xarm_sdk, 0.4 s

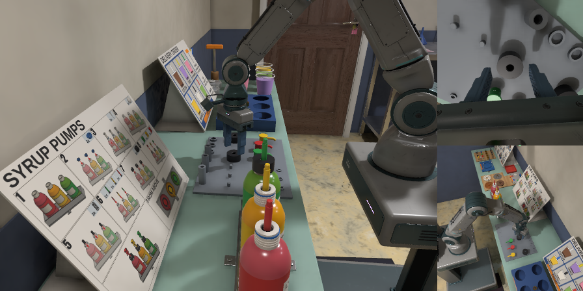R 507 -40 852, 0 0 -100, 63 -77 -1, 55. Camera 471 777 1265, 9 -89 -45, -100 -10 0
arm.set_servo_cartesian([507.1, -40.3, 851.6, -179.7, 0.0, 39.3])
arm.set_gripper_position(425)

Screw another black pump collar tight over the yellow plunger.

arm.set_servo_cartesian([507.0, -39.6, 834.8, -179.7, 0.0, 39.2])
